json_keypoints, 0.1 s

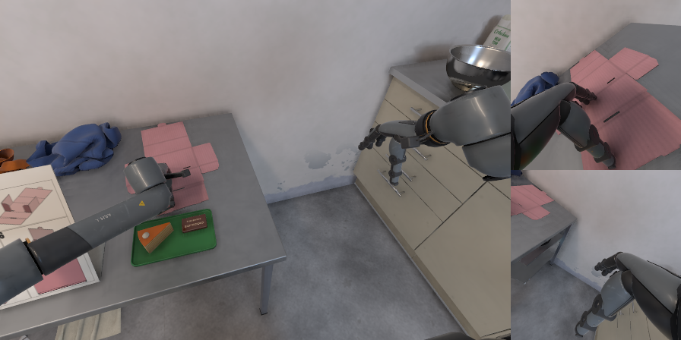R 465 -387 1022, 0 0 -100, 100 0 0, 96, tips 17 -13 122, 29 106 123, 6 107 125, -18 107 121. L 667 151 815, 4 -4 -100, -98 -18 -3, 96, tips 16 14 121, 29 -106 123, 6 -110 124, -18 -107 121. Base. Camera 126 -16 1423, 67 -14 -73, -21 -98 0
{"right": {"points": [464.5, -386.9, 1142.4, 406.6, -387.0, 1022.3, 522.6, -387.0, 1022.4], "thumb": [16.8, -12.6, 122.0], "index": [29.1, 106.0, 123.5], "middle": [5.6, 106.9, 124.6], "ring": [-18.0, 106.8, 121.1]}, "left": {"points": [662.2, 155.4, 934.8, 609.9, 140.5, 813.1, 723.9, 161.6, 816.8], "thumb": [15.5, 13.7, 121.5], "index": [29.1, -106.0, 123.5], "middle": [5.6, -110.4, 123.7], "ring": [-18.0, -107.0, 121.0]}, "base": [0.0, 0.0, 0.000]}

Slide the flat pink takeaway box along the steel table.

{"right": {"points": [466.0, -387.5, 1141.6, 408.0, -387.5, 1021.6, 524.0, -387.6, 1021.6]}, "left": {"points": [664.2, 122.2, 927.7, 609.4, 107.7, 807.1, 723.8, 126.6, 808.6], "thumb": [16.8, 12.6, 122.0], "middle": [5.6, -106.4, 125.7]}, "base": [-0.1, 0.0, 0.000]}
